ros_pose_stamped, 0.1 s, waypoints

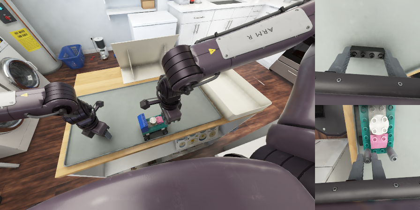R 334 -102 123, 0 0 -100, 99 13 0, 14. L 367 211 28, 0 0 -100, -52 -86 0, 62. Base. Head -12 54. Camera 126 -14 540, 57 -12 -81, -21 -98 0
right_pose: {position: {x: 0.3341, y: -0.1019, z: 0.1225}, orientation: {x: -0.658, y: -0.753, z: 0.000, w: 0.000}}
right_gripper: {position: 0.0142}
left_pose: {position: {x: 0.3670, y: 0.2109, z: 0.0280}, orientation: {x: 0.963, y: -0.268, z: -0.002, w: 0.002}}
left_gripper: {position: 0.0623}
base: {forward: 0.0000, left: 0.0000, turn_left: 0.000}
head: {pan: -0.211, tilt: 0.942}

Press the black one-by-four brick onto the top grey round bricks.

right_pose: {position: {x: 0.3339, y: -0.1024, z: 0.1219}, orientation: {x: -0.655, y: -0.756, z: 0.000, w: 0.002}}
right_gripper: {position: 0.0282}
left_pose: {position: {x: 0.3668, y: 0.2101, z: 0.0283}, orientation: {x: 0.962, y: -0.272, z: 0.002, w: -0.001}}
left_gripper: {position: 0.0523}
base: {forward: 0.0002, left: -0.0003, turn_left: 0.000}
head: {pan: -0.223, tilt: 0.942}
